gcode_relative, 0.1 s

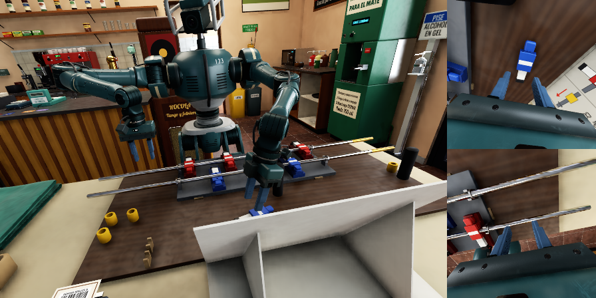R 369 -270 125, 0 0 -100, 0 -100 0, 43. L 626 48 66, 6 -27 -96, 98 21 1, 46. Base. Camera 1057 -83 438, -90 13 -43, 17 98 -7

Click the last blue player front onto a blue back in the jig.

T2 G91 G1 X1.1 Y-0.1 Z-2.4 A-0.1 B0.3 C0.1 S46.0
